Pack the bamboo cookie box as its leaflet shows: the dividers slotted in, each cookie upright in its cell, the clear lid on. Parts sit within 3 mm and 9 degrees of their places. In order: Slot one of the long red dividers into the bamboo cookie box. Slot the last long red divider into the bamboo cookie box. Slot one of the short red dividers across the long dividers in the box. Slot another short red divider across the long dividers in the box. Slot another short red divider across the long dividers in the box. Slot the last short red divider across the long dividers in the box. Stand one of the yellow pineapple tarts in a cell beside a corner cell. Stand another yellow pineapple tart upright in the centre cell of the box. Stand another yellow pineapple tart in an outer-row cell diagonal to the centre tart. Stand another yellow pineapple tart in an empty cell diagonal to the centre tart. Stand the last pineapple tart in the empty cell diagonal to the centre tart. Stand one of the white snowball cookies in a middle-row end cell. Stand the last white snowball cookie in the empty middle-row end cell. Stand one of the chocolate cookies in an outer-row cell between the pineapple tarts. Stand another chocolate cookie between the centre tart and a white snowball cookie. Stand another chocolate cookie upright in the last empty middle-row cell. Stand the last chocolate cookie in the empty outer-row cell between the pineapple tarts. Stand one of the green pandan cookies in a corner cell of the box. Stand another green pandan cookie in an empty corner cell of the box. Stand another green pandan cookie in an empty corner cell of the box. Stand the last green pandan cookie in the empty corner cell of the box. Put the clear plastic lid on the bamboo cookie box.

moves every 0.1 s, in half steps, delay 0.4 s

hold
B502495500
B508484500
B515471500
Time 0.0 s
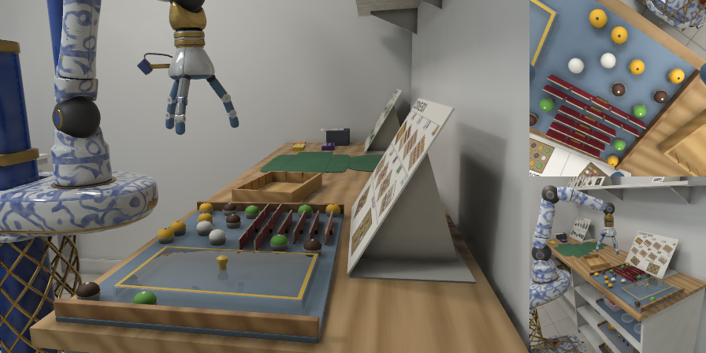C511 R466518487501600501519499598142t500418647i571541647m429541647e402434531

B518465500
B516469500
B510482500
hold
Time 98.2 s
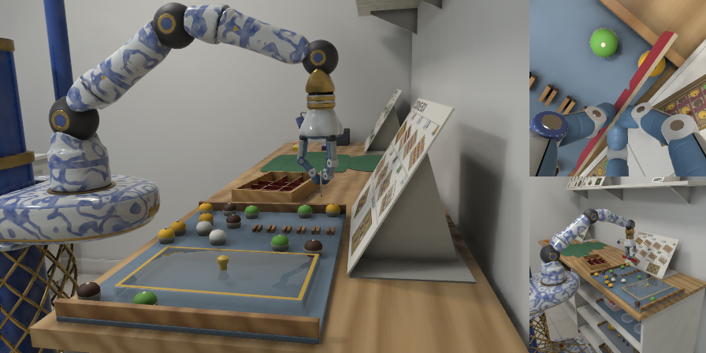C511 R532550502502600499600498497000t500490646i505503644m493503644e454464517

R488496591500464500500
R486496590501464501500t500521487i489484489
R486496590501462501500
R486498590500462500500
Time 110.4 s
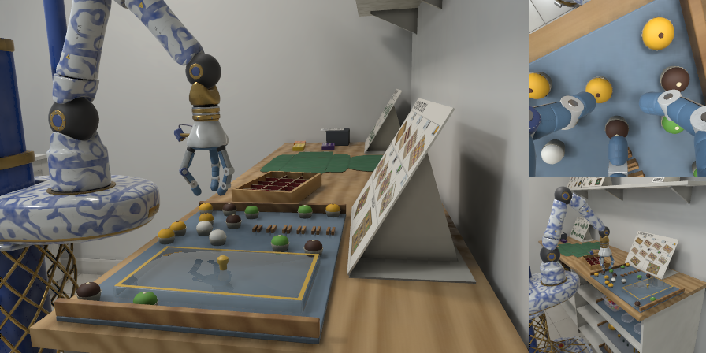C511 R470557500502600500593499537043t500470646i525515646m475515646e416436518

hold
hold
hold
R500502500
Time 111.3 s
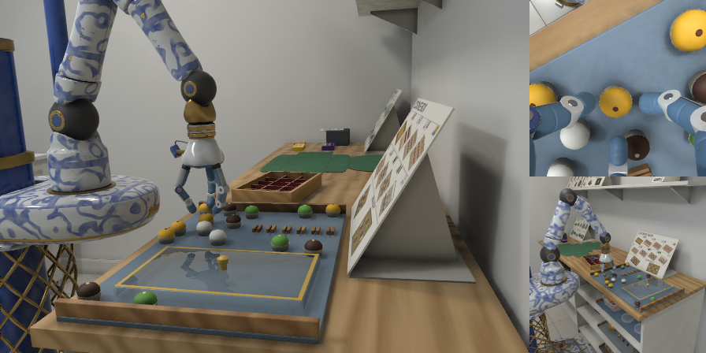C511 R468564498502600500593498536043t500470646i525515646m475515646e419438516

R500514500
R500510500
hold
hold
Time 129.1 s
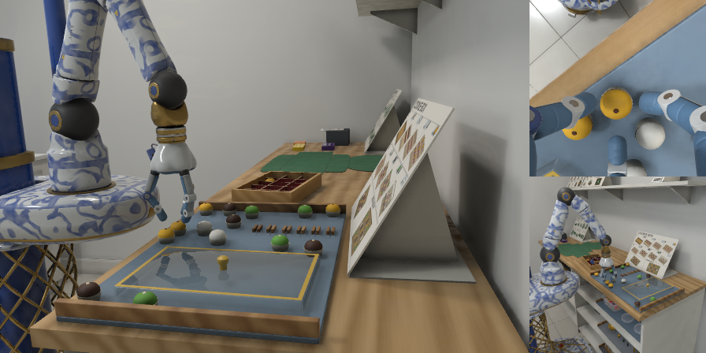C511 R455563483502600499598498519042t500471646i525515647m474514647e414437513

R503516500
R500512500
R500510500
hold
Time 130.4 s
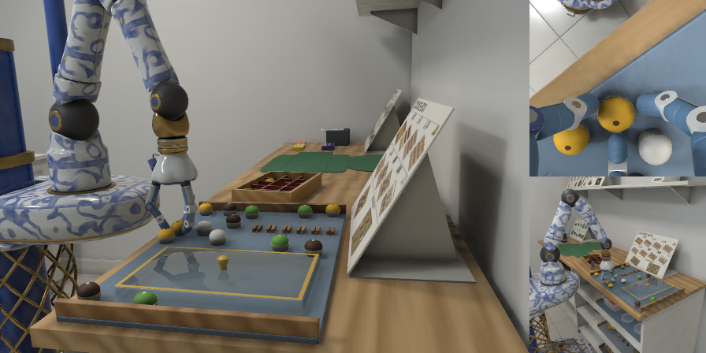C511 R456569483502600499598498519034t500475646i522513647m478513647e418439510

Rt500503498i494497497m505497497
Rt500506497i491495495m509495495
hold
hold
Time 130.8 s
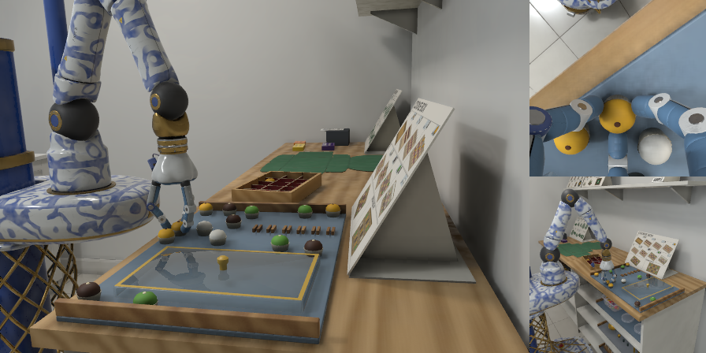C511 R456569483502600499598498519029t500477647i519511648m481511647e418439511

R500494500m508496497
R500484500
R501472501
R504464504
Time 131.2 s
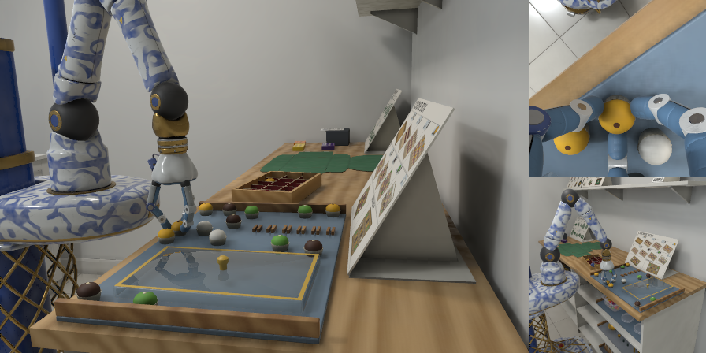C511 R456569483502600499598498519027t500478646i518511646m481511646e418439510

R509456514
R517452529
R528454547
R537460560500498500500
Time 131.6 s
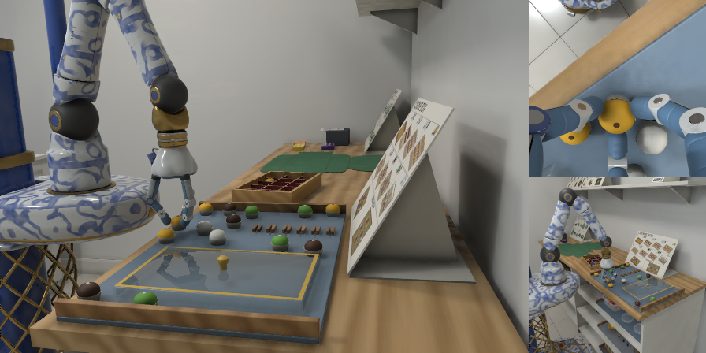C511 R456564483502600499598498519027t500478646i518511646m482511646e415437513

R545474573500496500500
R549488580500494500500
R550498585501494501500
R550498585503494500500
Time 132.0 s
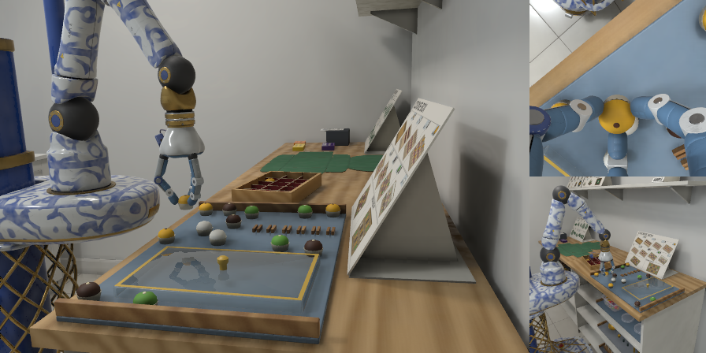C511 R462554492502600499598498520027t500478646i518511646m482511646e409434519

R548500587501494499500
R550500585501494499500t500506498i493495497
R550500585501494499500
R548500584501494499500
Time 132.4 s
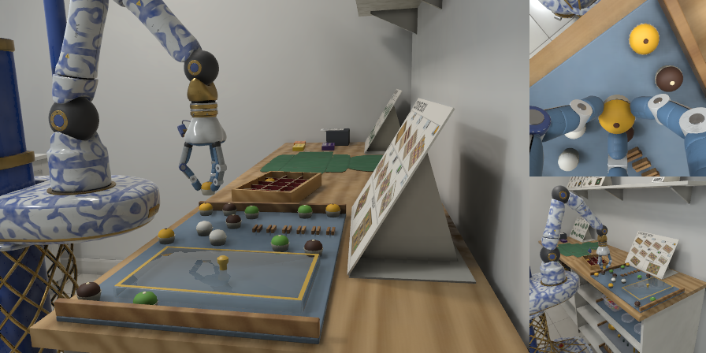C511 R472553510501600499597499524027t500478646i518510646m482511646e413435523

R550500585501494499500
R551500587501494499500
R551498587501494499500
R550496585501494499500
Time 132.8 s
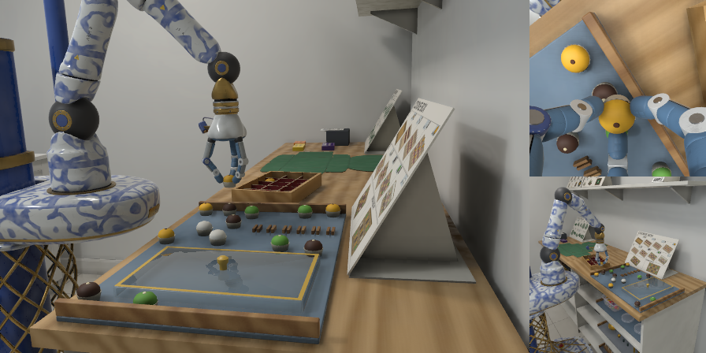C511 R482553528502600499596499528027t500478646i518510646m482511646e420437527

R549498582501494499500
R551500584500494500500
R551500587500494500500
R548500587501494499500
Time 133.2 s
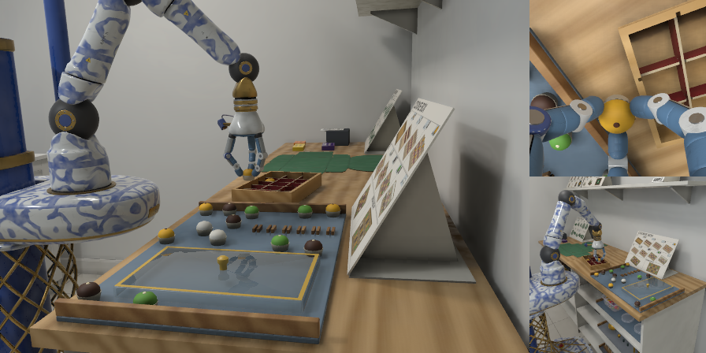C511 R493552546502600499595499532026t500478646i518510646m482511646e428441533

R545504578501494499500m506495497
R542512570501496499500
R531530549
R517546532501498499500
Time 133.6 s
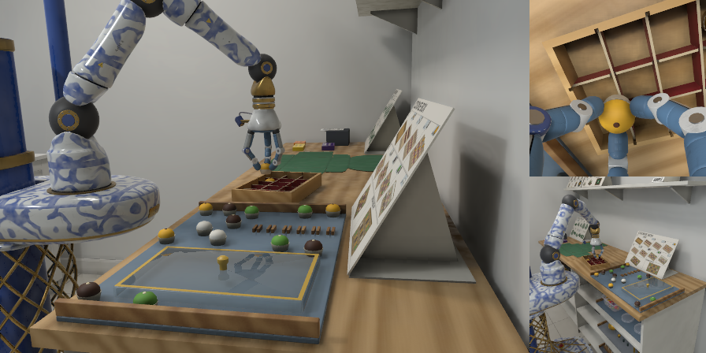C511 R504552564501600499593499536026t500478646i518510646m482511646e437448540

R508548515
R506540508
R503526503
R501516501
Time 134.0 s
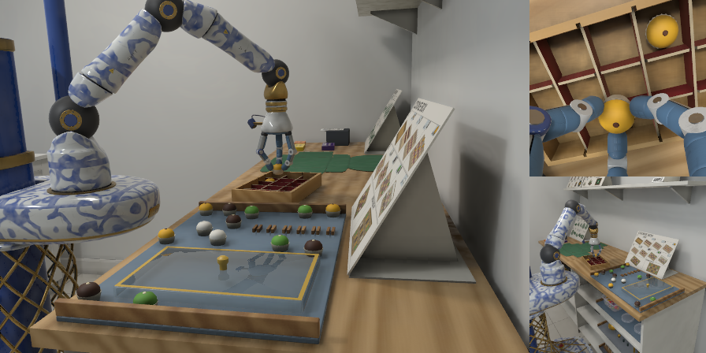C511 R510558575501600499593499538026t500478646i518510646m482510646e445455545

R500508500
hold
hold
hold
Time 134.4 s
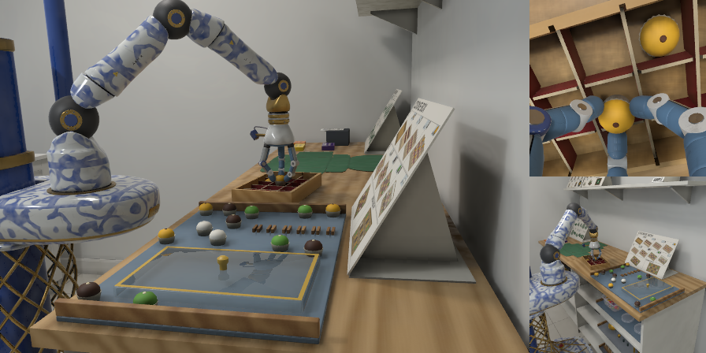C511 R511564576502600499592499538026t500478646i518510646m482510646e448458547

R497500500
R494502500
R494504500
R497504500
R499504501
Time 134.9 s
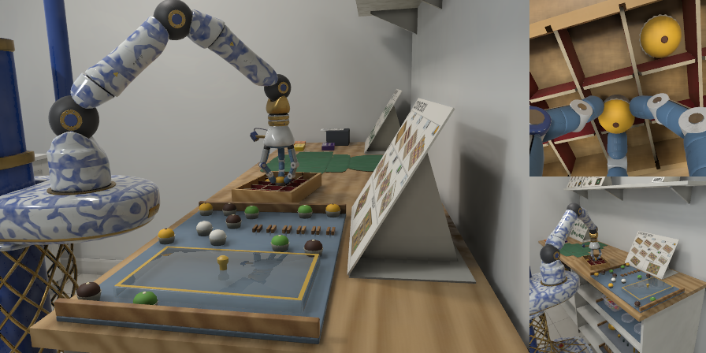C511 R511565576502600500592499538026t500478646i518510646m482510646e448458547

R500502500
hold
hold
hold
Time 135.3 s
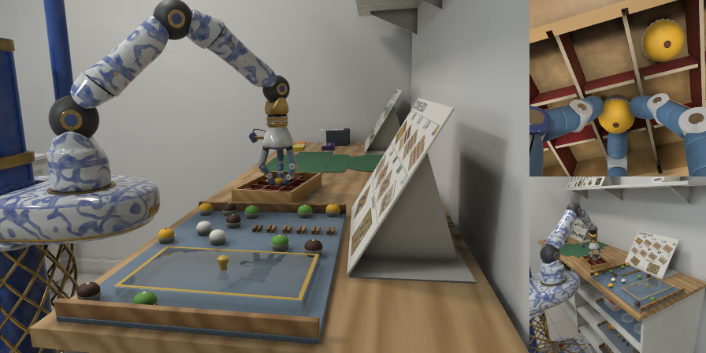C511 R510566577502600500592498538026t500478646i518510646m482510646e448458547

Rt500503499i496498499m503498499
Rt500499500i499500500m501500500
Ri501500500m499500500
Rt500498500i501501500m499501500
Rt500497500i504502500m497502500
Ri504503500m496502500
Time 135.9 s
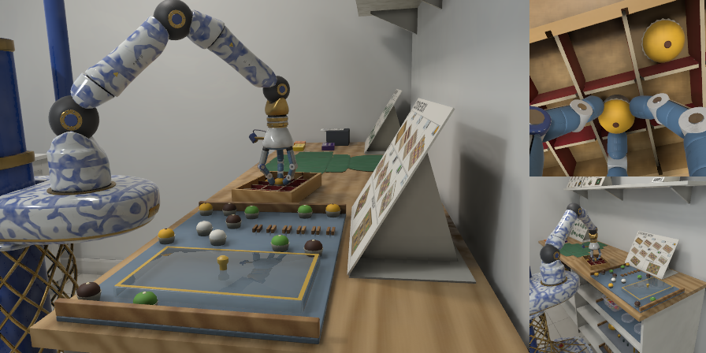C511 R510566576502600500592498538027t500478646i518510647m481510646e448458547

Rm497502500
hold
Ri502501500
Ri502501500
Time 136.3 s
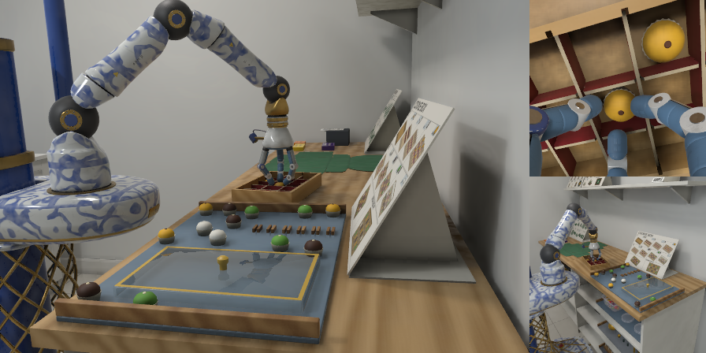C511 R510566576502600500592498538032t500475646i520511647m480512647e448458547

hold
Ri502501501
hold
R500496500
R500490500i501502501
R500480500i500501500
R499470499
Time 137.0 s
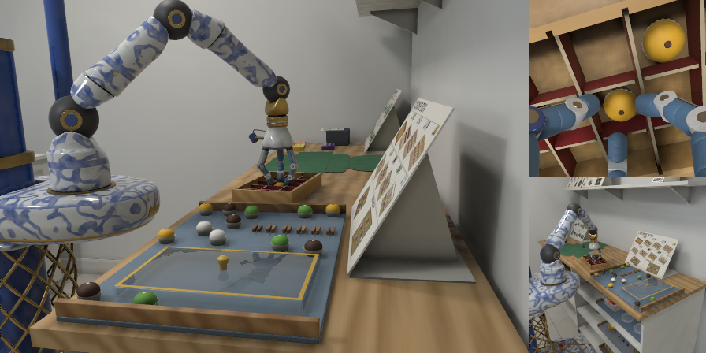C511 R510566576502600500592498538036t500474646i523513646m478513646e448458547

R499470499i500499500
R500476500
R501486501
R500494500
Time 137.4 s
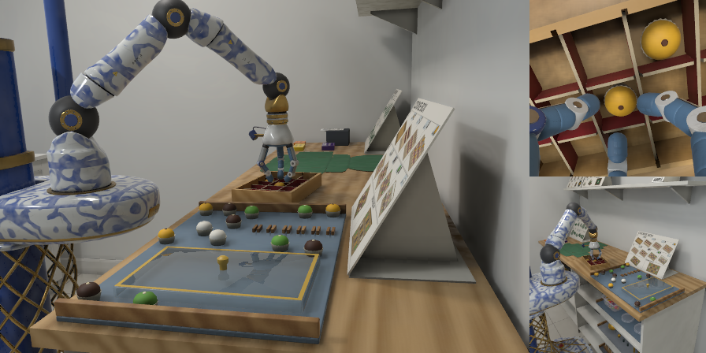C511 R510562576502600500592498538037t500474646i523514647m477513646e446457546

hold
hold
hold
R502504504t500505500i494497500m504498500
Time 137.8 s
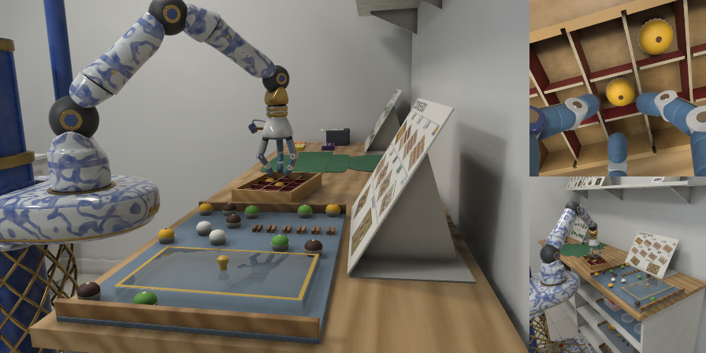C511 R510559576502600500592498538037t500474646i524513647m477513646e445456546

R500508508t500511500i490495500m509495500
R502516507t500503499i495498498m504498499
R500520503t500501500i498499499m501500500
R500520500t500503500i497498500m503498500
R499516499t500503499i497498499m503498499
R499512499t500505498i493496497m507496497
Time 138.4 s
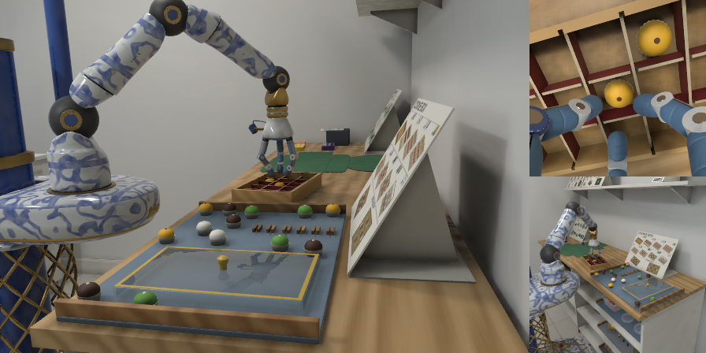C511 R510560577502600500592499538024t500481647i518510647m482510647e446457547

R500510500t500502500i498499500m502499500
Rt500501500i498499500m502499500
Rt500498502i502501502m498501502
Rt500500501i499500500m501500500
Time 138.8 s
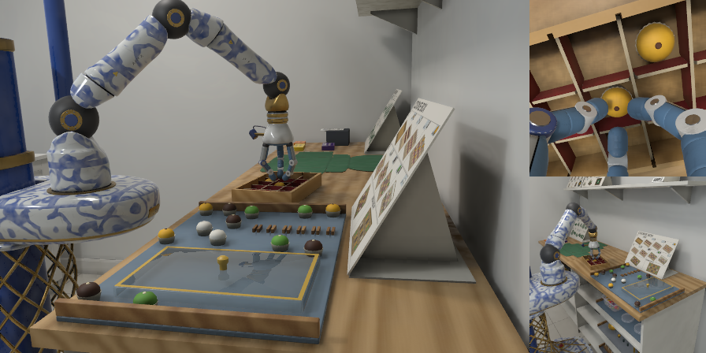C511 R510564578502600499592499538018t500483646i514508646m485509646e447458547

Rt500504499i495497498m505497498
Rt500501500i499500500m501500500
R500502497i502501501m499501501
R500504497
R500504497m498501501
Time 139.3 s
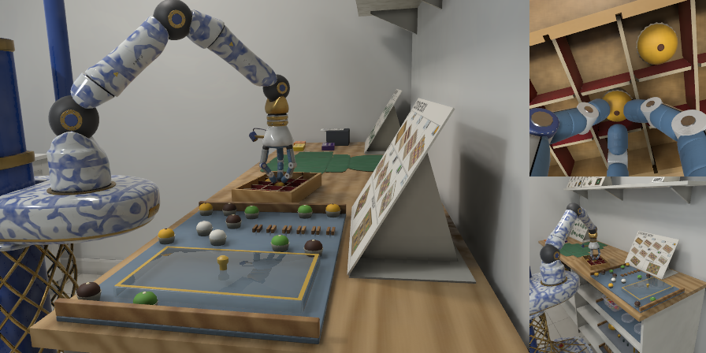C511 R510565578502600500592498538014t500484647i512507646m487508646e448458547

R500504500
hold
R500502500
R499502499
